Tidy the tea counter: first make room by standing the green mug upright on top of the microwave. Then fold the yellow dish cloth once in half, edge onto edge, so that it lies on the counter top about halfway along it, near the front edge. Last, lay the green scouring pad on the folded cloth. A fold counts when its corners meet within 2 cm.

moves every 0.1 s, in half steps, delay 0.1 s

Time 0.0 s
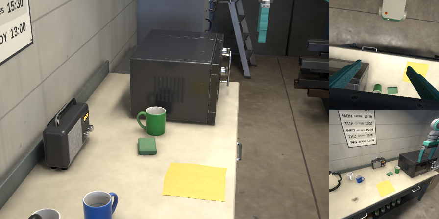C524 R586606642500600500484500401128e660570694

hold
R487506502501502502500
R468516503503506505500
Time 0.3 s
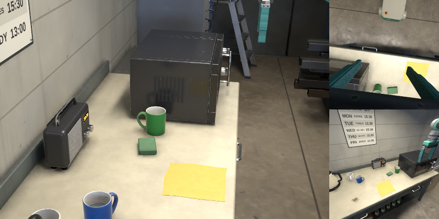C524 R585606642499600500484500401128e659570694

R444528507504512509500
R424538509505518511496e470508489
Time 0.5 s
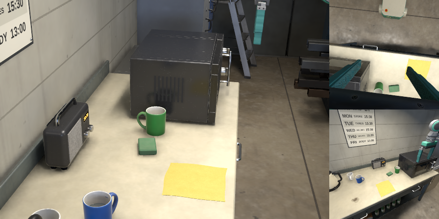C524 R581608642497600501481501402128e658571693

R411544512506520513500e464508483
R406546511509520516500e460512484
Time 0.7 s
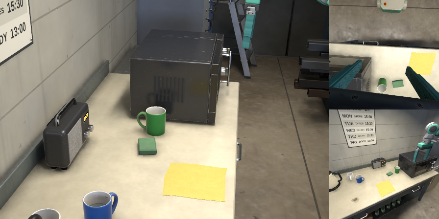C524 R572613644494600503474502404124e655572692

R403546514509522516500e459516482
R403546514507522517497e456516479
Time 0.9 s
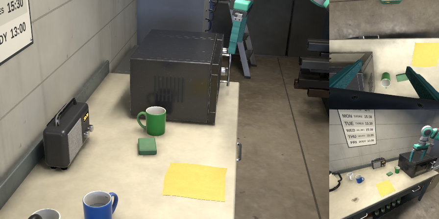C524 R562618645489599507466503406124e650573690

R403548514507520517500e456520479
R405548514510520518500e454522476
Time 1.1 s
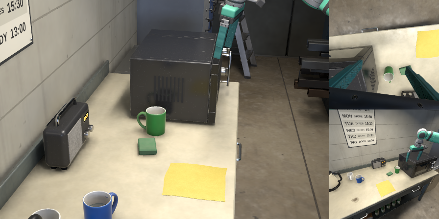C524 R549624647483598512457503410121e642576686

R404546513510522518500e452522472
R404546513507522517497e450522469
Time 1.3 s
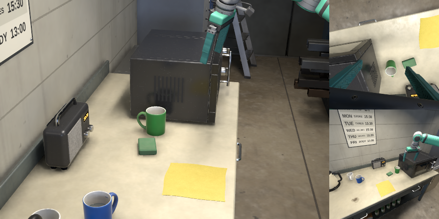C524 R541628648480597516451504413121e639577685

R403546514507520517500e450526466
R404546515509520516500e448528463
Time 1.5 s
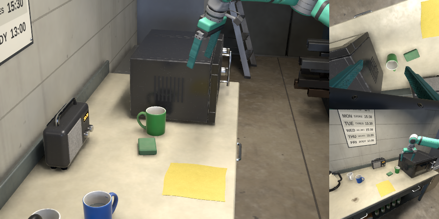C524 R531633649476595520444503417118e634580681

R405548514509520516500e448530460
R408552515510520518497e449536457
